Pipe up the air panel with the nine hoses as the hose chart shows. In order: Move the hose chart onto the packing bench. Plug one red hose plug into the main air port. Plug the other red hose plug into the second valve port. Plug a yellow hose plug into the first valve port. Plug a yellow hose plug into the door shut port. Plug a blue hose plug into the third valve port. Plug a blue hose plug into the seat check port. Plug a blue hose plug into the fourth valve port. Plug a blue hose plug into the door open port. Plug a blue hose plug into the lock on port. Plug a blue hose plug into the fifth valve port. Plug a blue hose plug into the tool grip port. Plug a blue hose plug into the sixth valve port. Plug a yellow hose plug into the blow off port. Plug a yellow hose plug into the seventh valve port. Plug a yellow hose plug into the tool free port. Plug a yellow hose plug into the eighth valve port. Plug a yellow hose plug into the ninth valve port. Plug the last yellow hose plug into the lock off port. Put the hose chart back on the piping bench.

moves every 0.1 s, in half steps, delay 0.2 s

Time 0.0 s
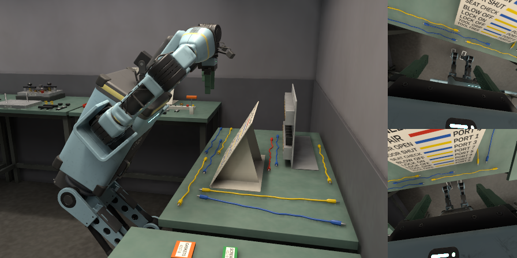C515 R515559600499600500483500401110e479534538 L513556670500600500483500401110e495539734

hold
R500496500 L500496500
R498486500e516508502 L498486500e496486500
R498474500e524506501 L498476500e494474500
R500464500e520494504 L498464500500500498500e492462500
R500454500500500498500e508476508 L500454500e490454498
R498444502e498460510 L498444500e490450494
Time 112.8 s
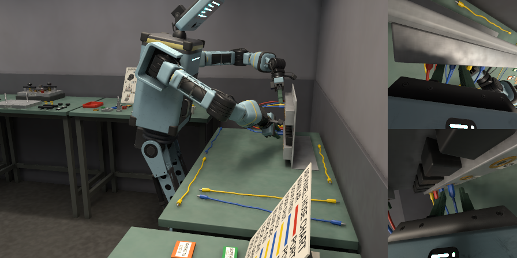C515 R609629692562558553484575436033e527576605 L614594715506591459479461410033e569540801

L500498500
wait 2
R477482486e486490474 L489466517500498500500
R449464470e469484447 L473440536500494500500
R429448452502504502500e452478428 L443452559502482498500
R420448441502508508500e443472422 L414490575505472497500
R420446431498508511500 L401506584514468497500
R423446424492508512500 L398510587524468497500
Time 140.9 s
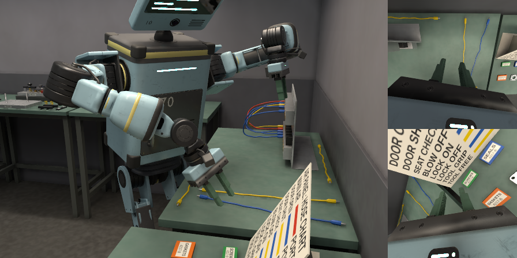C515 R522611467551586496427541445033e423533469 L579561565518598492455500411032e600519640

hold
hold
hold
R499500502500522500500e496514499 L510522477
R498502506500544500500e497528498 L520542455
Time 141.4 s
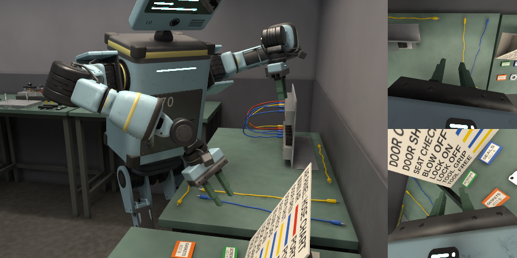C515 R522611467551586496427541445033e423533469 L579561565518598491455500411032e600519639

R498504503500560500500e506536499 L529562434500500497500
R498502496500572500500 L537574417498498493500
R496500499500578500500 L541584408496496492500
R492504507500580503500 L542588406496496492500
R490506525501580506500 L544588405495496494500
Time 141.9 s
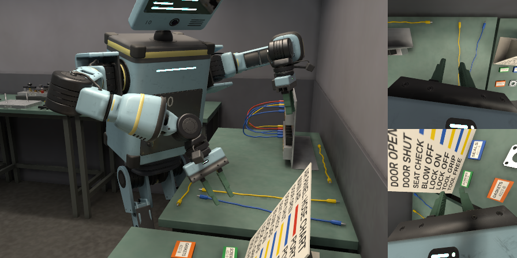C515 R521611467545586475411541479033e424539469 L585573552520598491456501410032e601522628

R486510550504580508500e585510515 L542586403495498494500
R481516579504578511500 L541588405495498494500
R480520604506578512500e602516531 L541586405495498494500e479538413
R478524622510578513500e600524537 L541584405496498495500
R478524632513576513500e591536543 L542582403496498495500
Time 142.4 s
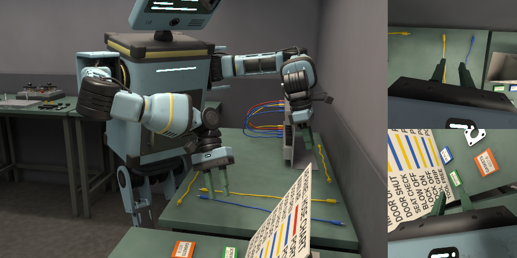C515 R518613477512588454418535546033e443543472 L596596526525596489459500409032e600532606

R479524631514574511500e575540543 L538582408498498493500
R481520622514572508500e562524541 L536576414496500492500
R484518619516570505500e549516535 L530576429496500495500
R484518622518574503500e535526530 L519578456495498496500
R488520617519576502500 L508568481
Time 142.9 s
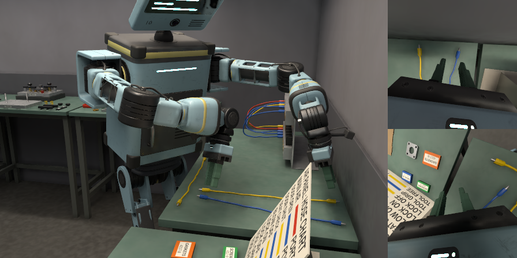C515 R513618508478592466459523588033e466551483 L606616504529595489461501408032e589545582

R490522604521576499500 L504536495
R494528579521568496500 L501508498
R497546546515546497500
R498552519510524497500
R501532506 L500502500
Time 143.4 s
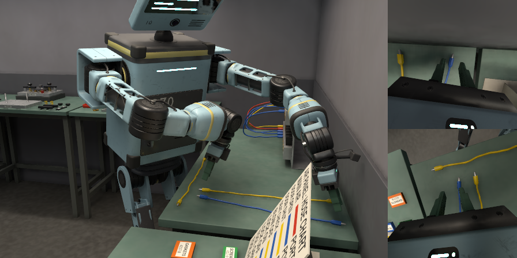C515 R510625539466594506530505595033e469562488 L610631495531594487462500408032e581555574

R501510498501502498500
hold
R500500500
hold
hold
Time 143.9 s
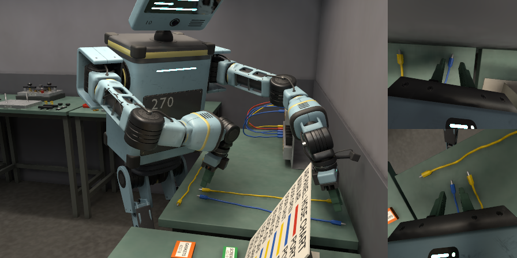C515 R510632541468594514540500592033e466567488 L610631495532594486462500408032e581555574

R499498502
hold
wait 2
R497526500500502500500 L497526500500504500500
R493552499 L494552501500506500500
R492560501 L494564501
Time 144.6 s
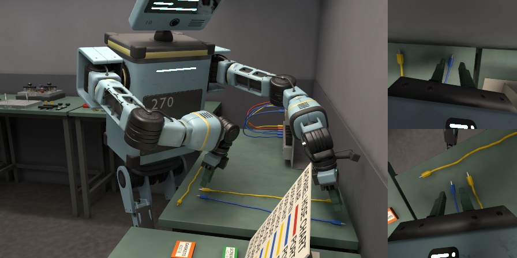C515 R510631542468594514540500592033e466567488 L610631495532594487462500408032e581555574

R497552498 L498552499501502498500
R500540500 L500538500
R499526502 L497524500
R499512502 L500510500
hold
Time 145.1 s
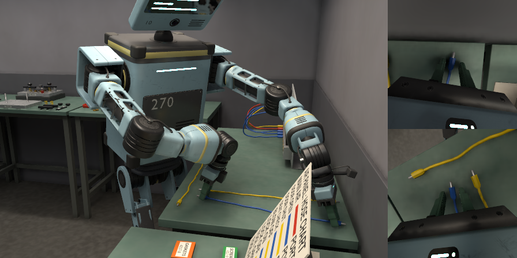C515 R508645542468594514541500591033e465573490 L609645495531594486459501409032e576563572

R500506500500502500503 L500510503500500500503
R500506500500502500468 L500510503502500501468
hold
hold
L504508508503500500500
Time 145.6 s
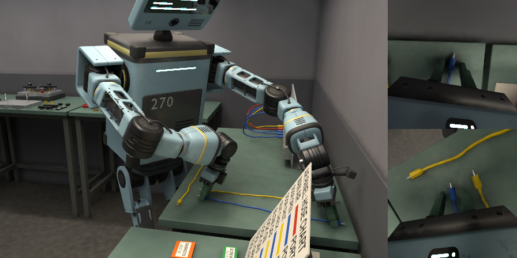C515 R508645542469594514542500591028e465574490 L609645495531594485459500409033e576563572

hold
hold
hold
hold
R506478495502494501500 L497480510503498500500
R510448487502484501500 L489450517503496500500
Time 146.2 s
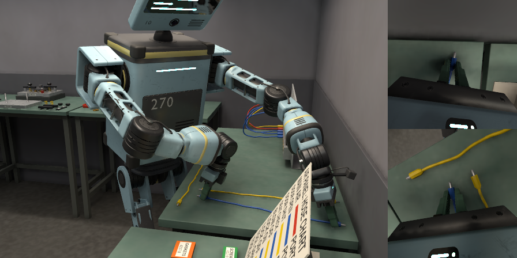C515 R508645542469594514542500591014e465574490 L608645495531594485458499409013e576563572

R502430471500466500500 L479428527498492499500
R482436455500448500500 L466436550498488499500e550434546
R467442441500442503500 L457444568500486500500
R460440431499444502500 L453440580501486498500
R458440427499444502500 L447440588501486498500
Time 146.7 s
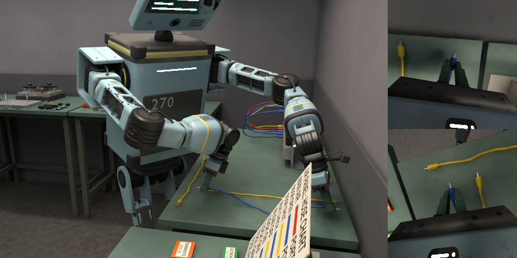C515 R508633536466594507518500598014e466565487 L604633501533593486463499407013e586552580

R460436424500444503500 L443436590500486500500
R465434427499444504500 L437436588502486501500
R470434428498442503500 L434436585502486501500
R473434431499438502500e457422477 L432434581501484498500
R475434435499436502500e455412480 L433432577501482498500e508458526
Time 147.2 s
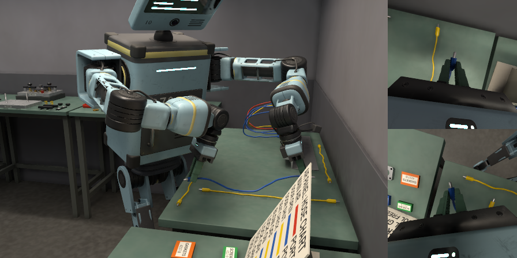C515 R497616517466593488466500594014e455550477 L589616524536593490475499403013e597538596

R476438446499432502500e453428486 L437438565501482498500e500460513
R479446461498428503500 L444446550501482498500e494462501
R484450472496428502500 L448448538501482498500e490458490
R483450479497430500500 L447448532501484498500e487460485
R479448481499450502500 L444448530501488498500e488466483
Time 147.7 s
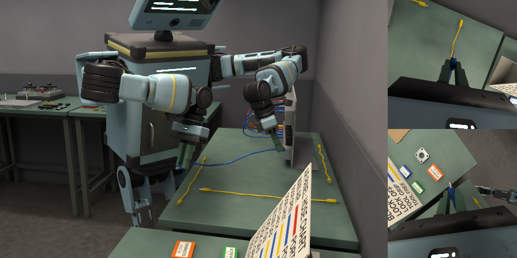C515 R491599501479593469418500557014e442531472 L572600544538592496490499400013e598528603

R476442482 L440440529500494500500e485462486
R480460487502496501500 L454458523e490474490
L481480511e495486496
hold
R503500500
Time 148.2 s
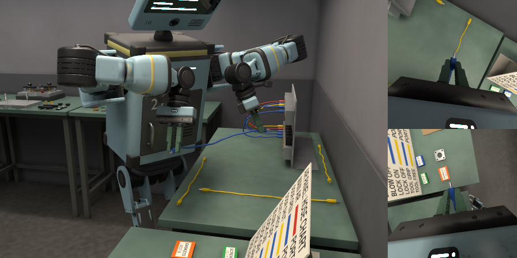C515 R485586496491592462403501524014e429523471 L558586552540592499499499400013e595518599

hold
L498500499
hold
R498502499 L498500499
hold
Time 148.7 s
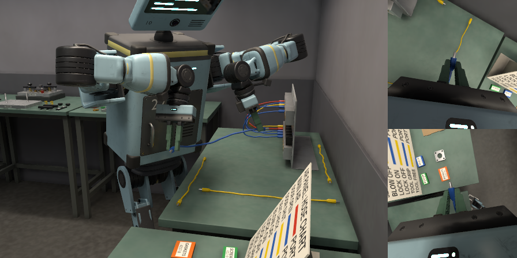C515 R485585496491592462403500524014e429523471 L558585552539592499499500400013e595518599

hold
hold
B499501501
B496504503
L499502502 B493509505
B489513507
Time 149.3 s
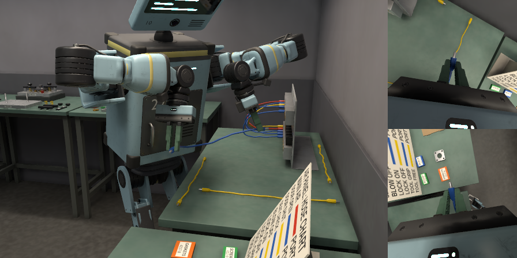C515 R485586496491592463403500524014e429523471 L558585552539592500499500400013e595518599

B486517510
B483520512
R500500503 B480523514
R500500503 B477526516
B475530518
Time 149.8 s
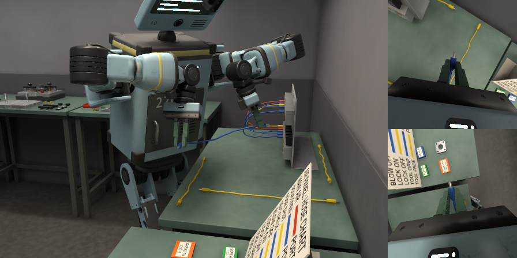C515 R491586508492592462402500520014e434523479 L561586567539592501502500400013e596518612

B473532520
B471534521
B469535522
B468537522
B467537523
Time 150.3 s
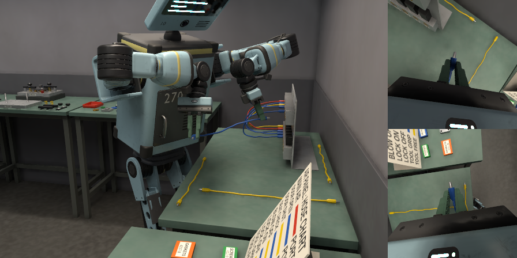C515 R501586532495592462401500513014e447523498 L568586595539592504510500400013e599518642

B467538523
B467538523
B468537523
B469536523
B470534521
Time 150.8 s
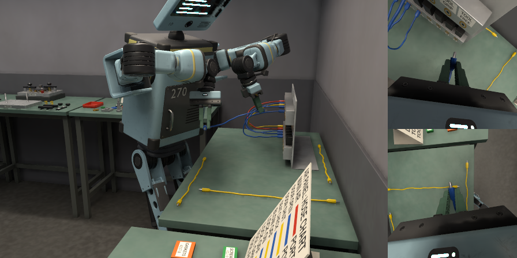C515 R511586562498592461400500505014e459523523 L572586631538592507518500402013e599518680

B472533520
B474531519
B476528517
B479524515
B482521513
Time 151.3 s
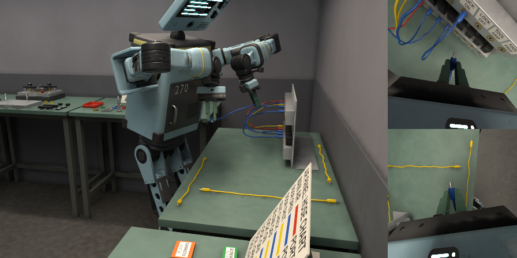C515 R517586586501592461400500498014e470523547 L573586659538592510525500403013e596518714

B485518511
B488514508
B491510506
B495506504
hold
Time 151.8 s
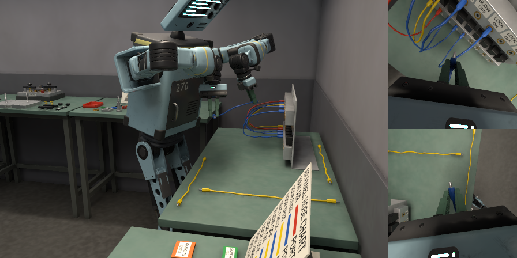C515 R520586603503592461400500493014e474523561 L572586679537592511530500404013e593518734

hold
hold
hold
R504502502 L499498503
R528520510500494500500 L504492507500502500500
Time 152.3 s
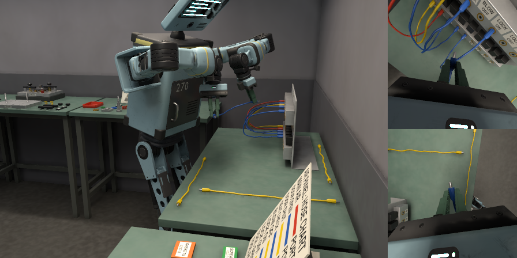C515 R521586604503592462400500492014e475523563 L572586680537592512530500405013e593518736

R556538515500484500500 L508486512500506500500
R568544519502460499500 L509486511499518503500
R571542523504434495500 L510484508498528504500
R578546534509426482500 L505482497494530502500
R588548549520430469500 L500482486488528501500
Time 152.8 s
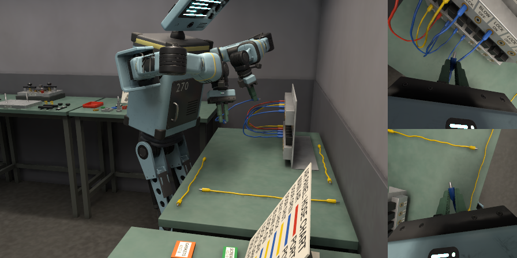C515 R532593608511593464404500472014e482527565 L574583682537592508521500402013e593517741

R599552566529436464500e494554492 L498480475484526501500
R604552580534440465500 L497478466482526502500
R601550593537444468500 L495478457482524502500
R593546599540448470500 L494478448483520504500
R582544601544450475500 L495480443483520504500
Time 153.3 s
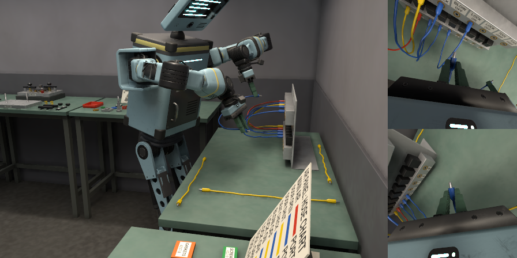C515 R555606622545589497436530429014e483540565 L574578678536593489498489401013e592518749

R576542599544452480500 L498484443485520503500e501500490
R567538578538464484500 L512500456488514503500e502508499
R561534551531478489500 L526518471489510502500e504522509
R557532534525486490500e521568539 L534530479489508502500e507530517
R551534526516492494500e514584539 L536534485
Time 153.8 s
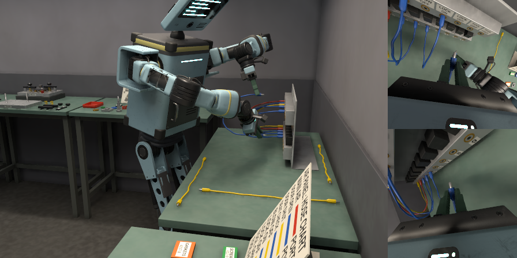C515 R578619648551569551479568430014e492555573 L574575663529591469481474405013e593519748

R546536518 L537534490
R530520509502500499500 L526520495
R512508504 L512508499
hold
hold
